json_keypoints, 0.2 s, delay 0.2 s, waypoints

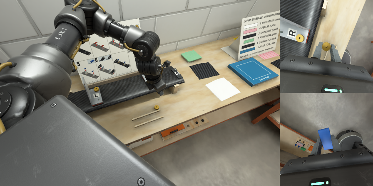R 512 -489 64, 0 0 -100, -96 -28 0, 31. L 516 218 147, 31 -15 -94, -44 -90 0, 27. Base. Head 36 52. Camera 112 45 679, 50 36 -79, 59 -81 0
{"right": {"points": [512.4, -488.7, 183.9, 536.8, -482.0, 63.9, 487.8, -496.2, 64.0]}, "left": {"points": [479.2, 236.5, 260.0, 505.8, 197.3, 147.3, 526.3, 239.4, 147.3]}, "base": [0.0, 0.0, 0.000], "head": [0.634, 0.908]}

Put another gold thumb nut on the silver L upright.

{"right": {"points": [511.7, -489.5, 184.9, 521.4, -487.0, 64.8, 501.4, -492.9, 64.9]}, "left": {"points": [478.4, 235.9, 260.4, 511.0, 209.2, 147.6, 519.8, 227.2, 147.7]}, "base": [0.0, 0.0, 0.102]}
